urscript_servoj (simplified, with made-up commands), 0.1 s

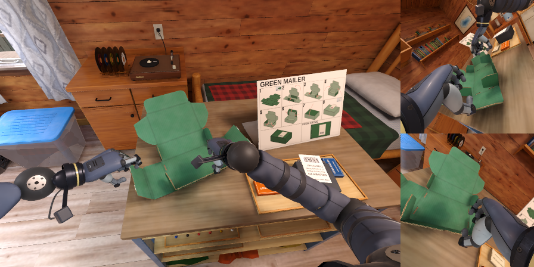R joints 25 37 -42 129 14 -87 55, 476 -137 117, 11 8 -99, 99 1 11, 24, tips 17 20 107, 16 75 108, 6 44 74, -10 40 66, -22 39 60. L joints 57 66 -80 116 113 -18 -50, 468 122 144, 22 -42 -88, -35 81 -47, 26, tips 16 -18 107, 16 -74 108, 6 -43 74, -10 -40 66, -22 -39 59. Torso joints 760. Base. Head -12 46. Camera 129 -18 632, 68 -15 -72, -22 -98 0
right: servoj([0.4385, 0.6395, -0.7377, 2.2513, 0.2494, -1.5192, 0.9583])
right: rq_move(191)
right: set_thumb([0.017, 0.020, 0.107])
right: set_index([0.016, 0.075, 0.108])
right: set_middle([0.006, 0.044, 0.074])
right: set_ring([-0.010, 0.040, 0.066])
right: set_little([-0.022, 0.039, 0.060])
left: servoj([0.9958, 1.1525, -1.4022, 2.0273, 1.9767, -0.3088, -0.8782])
left: rq_move(187)
left: set_thumb([0.016, -0.018, 0.107])
left: set_index([0.016, -0.074, 0.108])
left: set_middle([0.006, -0.043, 0.074])
left: set_ring([-0.010, -0.040, 0.066])
left: set_little([-0.022, -0.039, 0.059])
set_torso([0.760])
set_base([0.000, 0.000, 0.0000])
set_head([-0.2181, 0.8027])

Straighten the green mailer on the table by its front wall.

right: servoj([0.4178, 0.6655, -0.7262, 2.2580, 0.2634, -1.4664, 0.9488])
right: rq_move(192)
right: set_thumb([0.016, 0.020, 0.106])
right: set_index([0.017, 0.072, 0.107])
right: set_middle([0.006, 0.044, 0.073])
left: servoj([1.1234, 1.1503, -1.5642, 2.0762, 1.6732, -0.2145, -0.5062])
left: rq_move(195)
left: set_thumb([0.016, -0.022, 0.106])
left: set_index([0.016, -0.072, 0.107])
left: set_ring([-0.010, -0.040, 0.065])
left: set_little([-0.021, -0.039, 0.060])
set_base([0.000, 0.000, 0.0004])
